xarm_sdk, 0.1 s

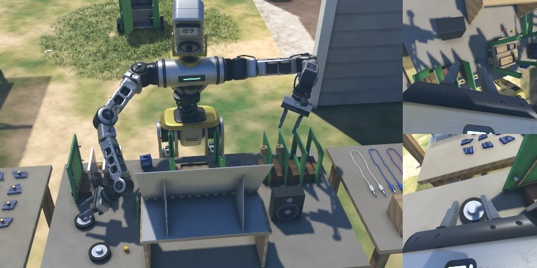R 541 -477 68, -2 -82 -57, -100 3 0, 50. L 442 343 328, 24 -35 -91, -45 -87 21, 45. Base. Camera 1755 -151 1334, -79 9 -61, 12 99 0
right.set_servo_cartesian([541.0, -477.2, 68.1, -179.9, -55.2, -91.5])
right.set_gripper_position(389)
left.set_servo_cartesian([442.2, 342.9, 328.3, 166.9, -21.4, -22.7])
left.set_gripper_position(350)
base.move(0.0, 0.0, 0.0)

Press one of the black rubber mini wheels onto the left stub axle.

right.set_servo_cartesian([539.2, -477.7, 53.6, -180.0, -55.2, -91.4])
